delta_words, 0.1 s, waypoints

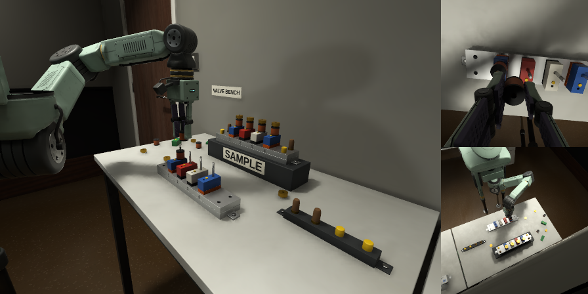R -106 162 628, -1 100 1, 72 1 -69, 24. Base. Camera 1175, 0 32 95, 100 -1 0

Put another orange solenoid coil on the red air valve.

R right 15 down 3 near 14 tipnear 1 cw 4 close 12 B500500500
